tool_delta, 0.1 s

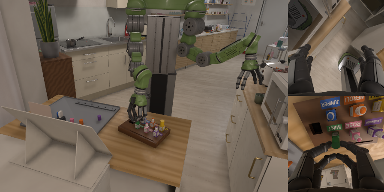R -23 576 902, -12 98 -13, 74 0 -67, 16, tips 18 -16 146, 18 16 146, -18 5 143, -18 -5 143. L 638 419 1071, 14 98 -15, -91 6 -41, 126, tips 18 74 147, 18 -74 147, -18 -74 147, -18 74 147. Base. Camera 672, 2 43 90, 100 -4 0

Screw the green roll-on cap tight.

R502491499510500554485t500518491i500474487m500483491r500517491 L500500500500500500500 B500500500
